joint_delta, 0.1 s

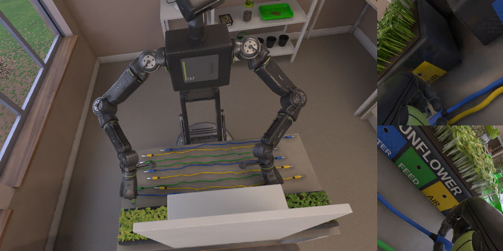R joints 38 57 -54 93 30 -57 37, 529 -386 30, -1 -24 -97, 100 0 -1, 2, tips 18 34 106, 18 57 108, 6 46 62, -10 43 56, -22 42 51. L joints 46 41 -67 90 22 -73 60, 539 265 1, -7 18 -98, -98 -21 4, 3, tips 18 -33 106, 19 -58 107, 6 -43 73, -10 -40 64, -21 -39 58. Torso joints 460. Base. Camera 830 -43 1035, -56 -4 -83, 7 99 -10

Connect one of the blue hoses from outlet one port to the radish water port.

R500500500500500500500498t500511494i502489492m500500500r500500499l500500500 L500500500499500500500497t502483490i503517490m500500497r499499498l500499498 B500500500
